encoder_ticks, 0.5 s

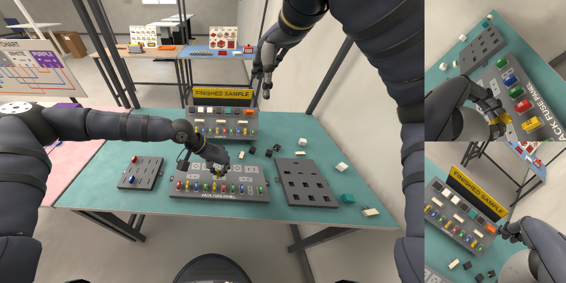R joints 105 33 -59 106 -104 112 -115, 494 -123 399, 0 0 -100, 100 0 0, 96, tips 15 -12 123, 21 106 124, 4 106 125, -13 107 122, -28 104 102. L joints 97 31 -108 111 103 -37 -21, 425 -21 92, 2 -4 -100, 3 100 -4, 5, tips 15 -37 124, 24 -56 125, 7 -56 126, -10 -42 56, -22 -42 51. Torso joints 687. Base. Head 0 45. Camera 131 0 550, 71 0 -71, 0 -100 0
3244,2426,1373,3249,867,3320,735,96,15,-12,123,21,106,124,4,106,125,-13,107,122,-28,104,102,3151,2402,819,3306,3224,1631,1806,5,15,-37,124,24,-56,125,7,-56,126,-10,-42,56,-22,-42,51,687,0,0,2048,2049,2560

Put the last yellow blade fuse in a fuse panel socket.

3239,2429,1372,3254,865,3317,738,96,15,-12,123,21,106,124,4,106,125,-13,107,122,-28,104,102,3169,2212,794,3259,3111,1694,2021,0,17,-48,121,23,-51,123,6,-50,123,-11,-42,56,-21,-42,51,690,0,0,2048,2049,2560
